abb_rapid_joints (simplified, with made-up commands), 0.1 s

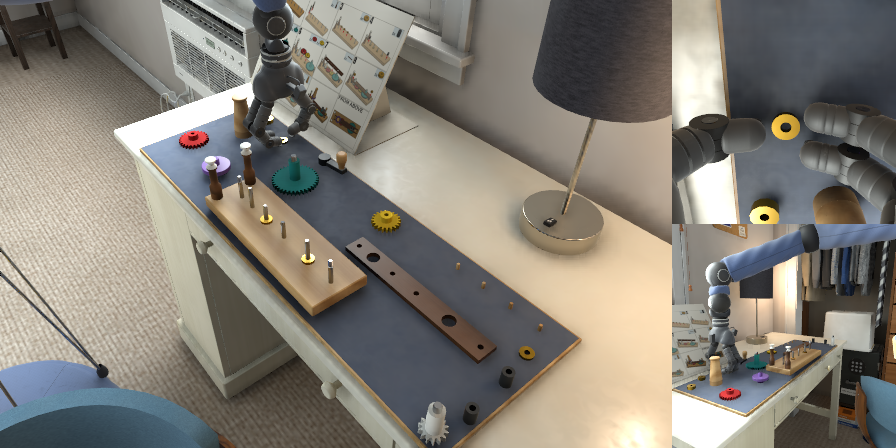R joints 94 11 -116 89 -65 4 -21, 771 53 20, 0 0 -100, -99 -16 0, 25, tips 0 -25 159, 15 23 160, -15 23 160. Torso joints 705. Base. Camera 402 -949 701, 33 67 -66, 89 -45 -1
MoveAbsJ [93.9,11.1,-115.7,88.9,-65.3,3.8,-21.3], v10, fine, tool0;
g_MoveTo 25.0;
Set_thumb [0.0,-24.6,158.5];
Set_index [15.2,23.0,160.3];
Set_middle [-15.2,23.0,160.2];
Set_torso [704.6];
Set_base [0.0,0.0,0.0];

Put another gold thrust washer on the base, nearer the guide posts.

MoveAbsJ [93.5,11.1,-115.8,88.7,-65.0,3.4,-21.5], v40, fine, tool0;
g_MoveTo 24.8;
Set_thumb [0.0,-24.7,158.6];
Set_index [15.2,23.1,160.2];
Set_middle [-15.2,22.7,160.1];
